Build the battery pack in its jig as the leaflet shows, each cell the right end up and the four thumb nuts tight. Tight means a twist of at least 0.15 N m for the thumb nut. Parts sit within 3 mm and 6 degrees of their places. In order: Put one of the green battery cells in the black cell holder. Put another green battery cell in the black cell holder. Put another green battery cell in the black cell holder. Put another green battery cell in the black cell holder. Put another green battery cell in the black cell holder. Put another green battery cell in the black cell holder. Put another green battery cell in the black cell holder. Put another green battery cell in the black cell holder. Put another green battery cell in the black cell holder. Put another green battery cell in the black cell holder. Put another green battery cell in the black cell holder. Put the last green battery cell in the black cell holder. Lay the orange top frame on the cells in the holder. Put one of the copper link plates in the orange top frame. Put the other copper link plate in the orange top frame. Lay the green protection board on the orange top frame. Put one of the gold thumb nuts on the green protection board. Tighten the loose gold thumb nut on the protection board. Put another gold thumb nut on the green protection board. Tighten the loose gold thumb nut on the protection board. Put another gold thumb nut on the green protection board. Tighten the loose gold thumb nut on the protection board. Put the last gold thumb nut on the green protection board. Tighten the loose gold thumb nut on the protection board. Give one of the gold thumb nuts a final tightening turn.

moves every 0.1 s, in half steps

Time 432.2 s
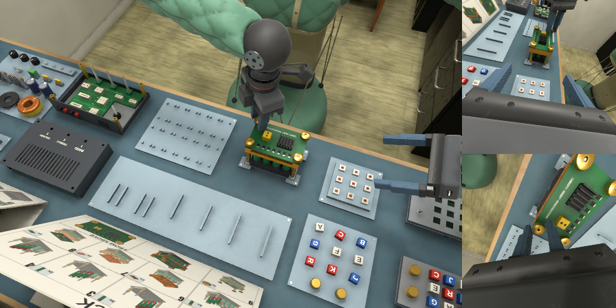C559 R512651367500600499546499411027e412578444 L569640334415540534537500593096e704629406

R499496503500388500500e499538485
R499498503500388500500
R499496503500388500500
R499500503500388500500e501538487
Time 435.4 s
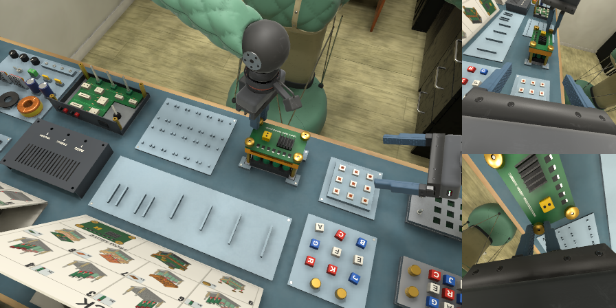C559 R512651368500600500432500427020e416567446 L569640334415540534537500593096e703629406

R498496501501614502500
R498494501501612502500e534462500
R498494501500614500500
R498496501498614501500
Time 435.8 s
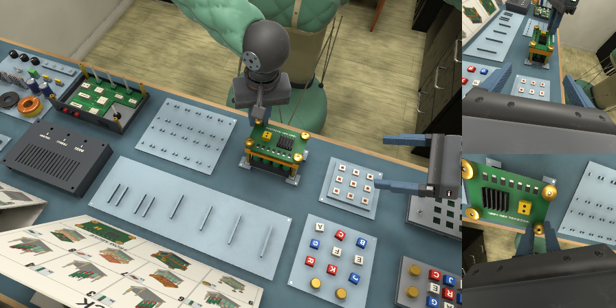C559 R512651368500600501400500500020e421557448 L569640334415540534537500593096e703629406

R498494501498612501500e542454499
R498494501500614500500
R498494501500614500500
R499494503500614500500e554454501
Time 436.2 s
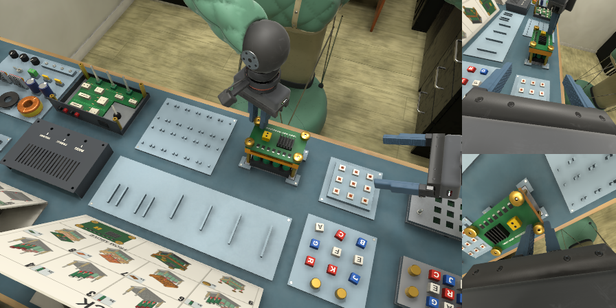C559 R513651368501600501431500572020e429547450 L569640334415540534537500593096e703629406

R499494503501614502500
R499494503501612502500
R498494501501614502500
R496494501500614500500
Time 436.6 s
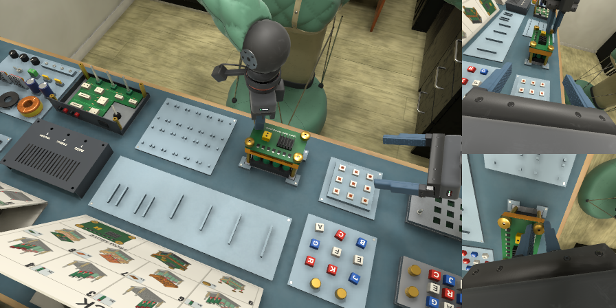C559 R513651367501600500506499600020e440535453 L569640334415540534537500593096e703629406

R497494503500612500500
R497494503500604500500
R497492503501566502500
R497492503501528502500
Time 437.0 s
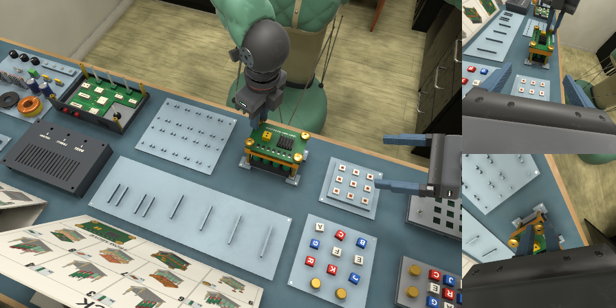C559 R513651367502600500567499574020e452526456 L569640334415540534537500593096e703629406

hold
hold
R497494503500498500514
R499494503500498500507
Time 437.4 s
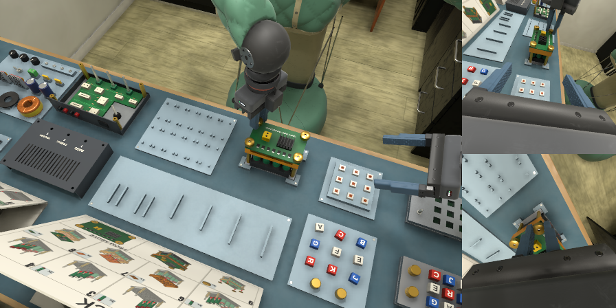C559 R513651367502600500569499572020e453526456 L569640334415540534537500593096e703629406

hold
R499494503
hold
hold
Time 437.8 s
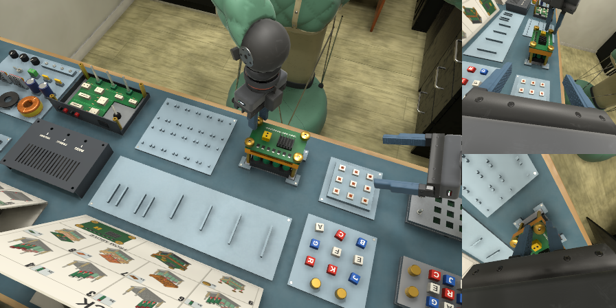C559 R512651367501600500569499572027e452526456 L569640334415540534537500593096e703629406

R499498503498456501500
R500498504498410501500
R497498503500388500500
R497498503500388500500
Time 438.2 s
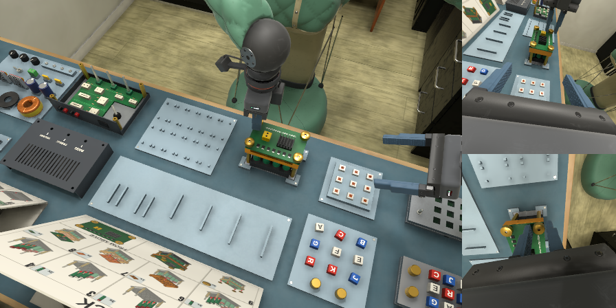C559 R512651367501600500515499599027e443532454 L569640334415540534537500593096e703629406

R499498503500388500500
R501498502500386500500
R501498502498388501500e459564475
R501498502498388501500
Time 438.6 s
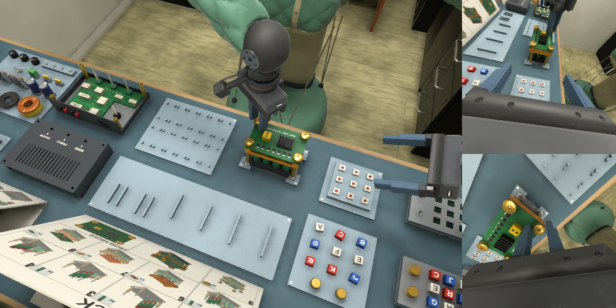C559 R512651368500600501438500579027e431544451 L569640334415540534537500593096e703629406

R500496504500388500500
R499496503500386500500e465562475
R499498503499390498500
R501498504500388500500
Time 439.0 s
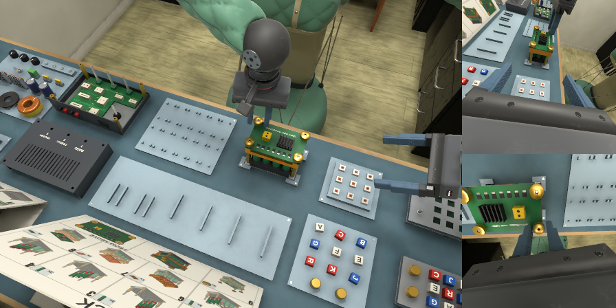C559 R512651368500600501400500509027e423555448 L569640334415540534537500593096e703629406

R500500504500388500500e480558480
R501498502500388500500
R499498503500386500500
R499498503497386499500e485552482
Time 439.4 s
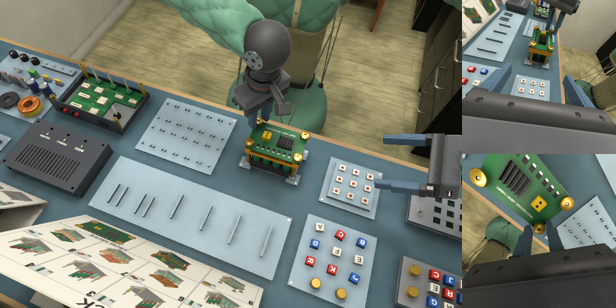C559 R512651368499600500425500433027e417565446 L569640334415540534537500593096e703629406

R497498503499388498500
R499496503500388500500
R499498503500388500500e493546481
R499498503498388501500
